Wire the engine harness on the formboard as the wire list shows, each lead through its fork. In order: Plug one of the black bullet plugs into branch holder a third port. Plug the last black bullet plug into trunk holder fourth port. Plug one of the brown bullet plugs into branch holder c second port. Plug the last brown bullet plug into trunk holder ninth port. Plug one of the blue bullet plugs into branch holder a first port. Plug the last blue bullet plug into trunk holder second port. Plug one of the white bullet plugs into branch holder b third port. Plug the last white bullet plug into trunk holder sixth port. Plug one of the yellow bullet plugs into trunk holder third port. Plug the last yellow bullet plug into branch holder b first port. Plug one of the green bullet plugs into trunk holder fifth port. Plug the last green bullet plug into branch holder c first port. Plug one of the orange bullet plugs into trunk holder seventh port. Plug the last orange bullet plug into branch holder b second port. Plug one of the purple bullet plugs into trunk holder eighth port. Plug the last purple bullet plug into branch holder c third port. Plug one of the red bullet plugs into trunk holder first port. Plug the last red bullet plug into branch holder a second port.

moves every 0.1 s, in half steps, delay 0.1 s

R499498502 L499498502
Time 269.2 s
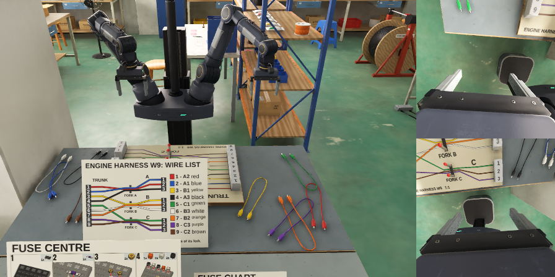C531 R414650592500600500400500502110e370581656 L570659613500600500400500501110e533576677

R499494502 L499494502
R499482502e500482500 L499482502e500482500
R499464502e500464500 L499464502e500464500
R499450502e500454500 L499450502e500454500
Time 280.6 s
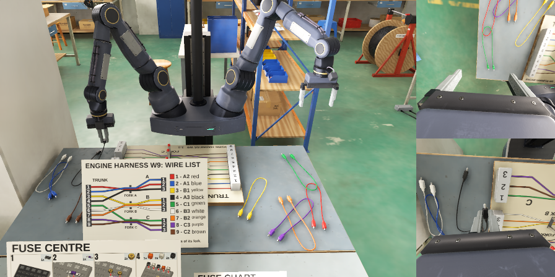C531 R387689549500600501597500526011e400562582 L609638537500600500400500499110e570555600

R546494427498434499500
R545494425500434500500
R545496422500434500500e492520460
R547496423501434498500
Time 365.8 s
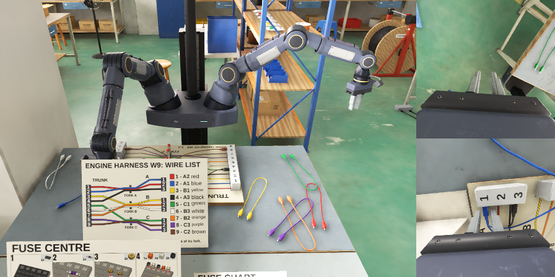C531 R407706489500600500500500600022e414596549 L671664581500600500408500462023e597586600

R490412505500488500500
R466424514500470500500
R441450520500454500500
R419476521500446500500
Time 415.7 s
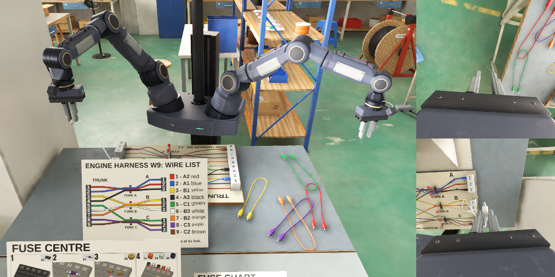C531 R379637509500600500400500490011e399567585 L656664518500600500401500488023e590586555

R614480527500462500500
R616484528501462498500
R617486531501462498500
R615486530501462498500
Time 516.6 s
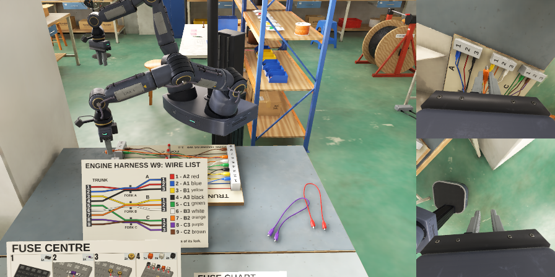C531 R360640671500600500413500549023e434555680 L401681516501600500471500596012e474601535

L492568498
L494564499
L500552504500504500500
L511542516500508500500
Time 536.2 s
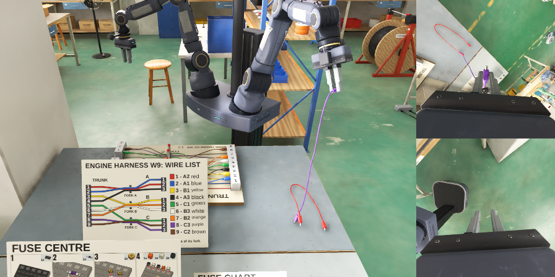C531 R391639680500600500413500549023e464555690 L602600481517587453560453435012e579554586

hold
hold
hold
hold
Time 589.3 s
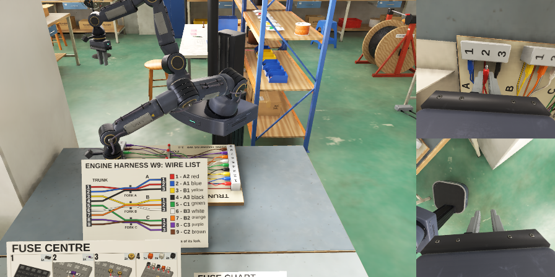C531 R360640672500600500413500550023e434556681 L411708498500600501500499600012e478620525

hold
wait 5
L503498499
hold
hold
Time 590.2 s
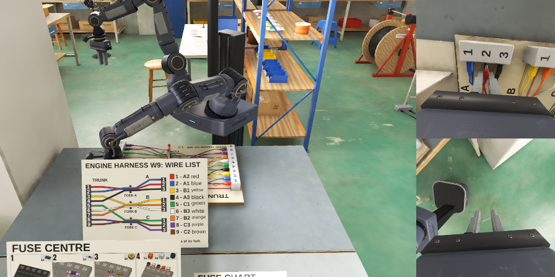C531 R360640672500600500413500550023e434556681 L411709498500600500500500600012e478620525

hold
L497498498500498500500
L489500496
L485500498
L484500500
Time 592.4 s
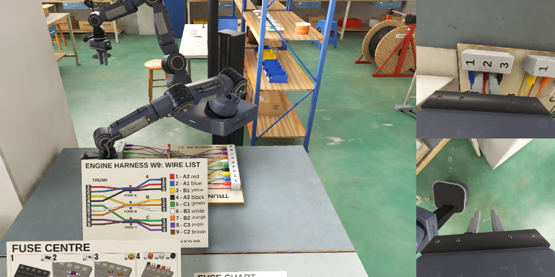C531 R360640672500600500413500550023e434556681 L406709497501600500499500600012e473625528

hold
hold
L502498501500500500514
L503498499500500500512
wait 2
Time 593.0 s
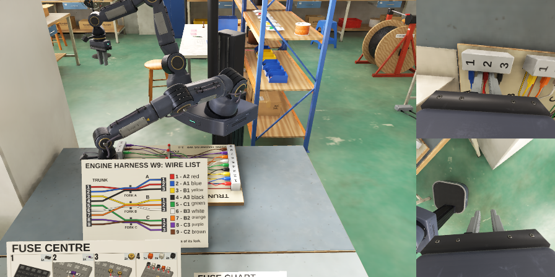C531 R360640672500600500413500550023e434556681 L406709497501600500499500600026e473625528

hold
hold
L503492502
L503472502499500502500
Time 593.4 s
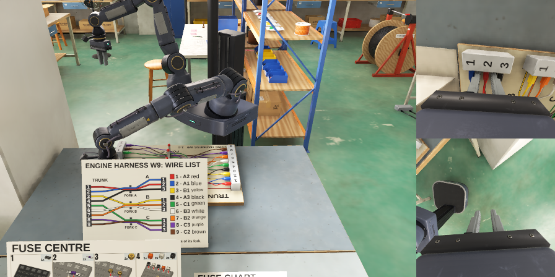C531 R360640672500600500413500550023e434556681 L406709497501600500499500600024e473624528

L506446501501498503500
L512418503
L524402507500494500500
L536394515500486500500
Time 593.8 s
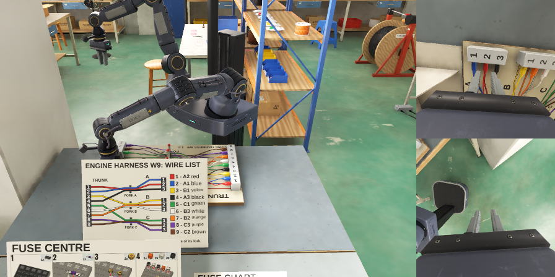C531 R360640672500600500413500550023e434556681 L408694498500600500497500600024e478612527

L552396522500480500500
L566404530500474500500
L575412534501468498500e576412506
L582418538503464499500
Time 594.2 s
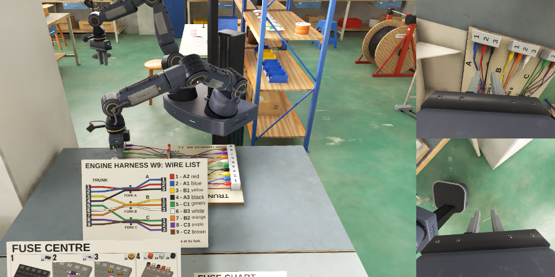C531 R360640672500600500413500550023e434556681 L421673504500600499478501598024e492592528

L583424536503464499500
L583422534500464500500
L578422533500466500500
L575426531501468498500
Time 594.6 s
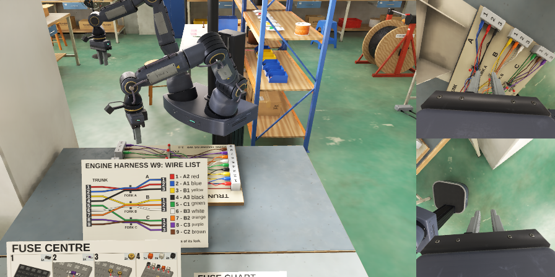C531 R360640672500600500413500550023e434556681 L437657511499600499454501589024e509575534

L564438525501472498500
L546454516503480499500
L529472510503486499500
L513488506
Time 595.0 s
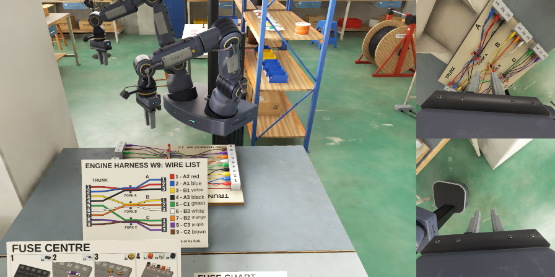C531 R360640672500600500413500550023e434556681 L447647515500600500441500581024e518568540

hold
hold
hold
hold
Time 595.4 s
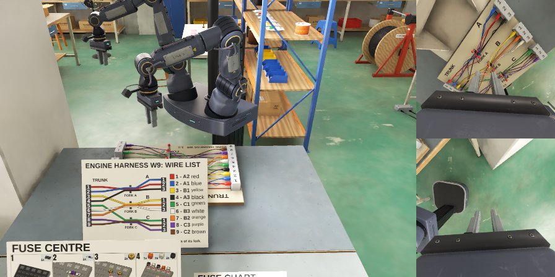C531 R360640672500600500413500550023e434556681 L447647515500600500440500580024e519567541

hold
hold
hold
hold
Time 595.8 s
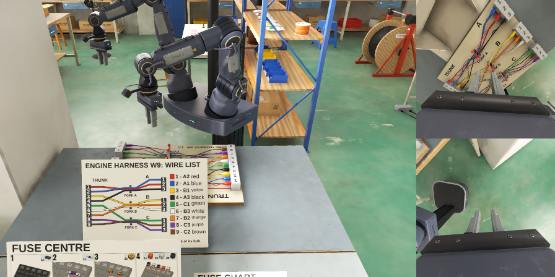C531 R360640672500600500413500550023e434556681 L447647515500600500440500580024e519568541

done
